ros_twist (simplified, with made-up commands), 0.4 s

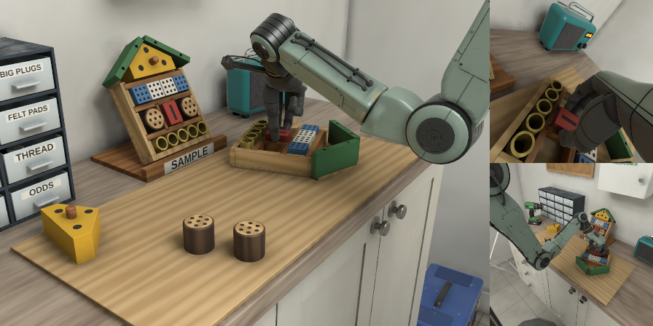R 598 -72 73, 1 -2 -100, 38 -93 2, 37, tips 19 27 148, 31 82 150, 8 83 150, -13 52 67. Base. Camera -59 805 469, 60 -69 -40, -76 -65 0

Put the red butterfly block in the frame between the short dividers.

twist: {linear: {x: 0.000, y: 0.000, z: 0.000}, angular: {x: 0.00, y: 0.00, z: 0.00}}
gripper: {position: 0.048}
thumb: {thumb_x: 0.000, thumb_y: -0.013, thumb_z: 0.003}
index: {index_x: 0.000, index_y: 0.017, index_z: 0.001}
middle: {middle_x: 0.000, middle_y: 0.017, middle_z: 0.001}
ring: {ring_x: 0.000, ring_y: -0.010, ring_z: 0.021}
cmd_vel: {linear: {x: 0.000, y: 0.000}, angular: {z: 0.000}}
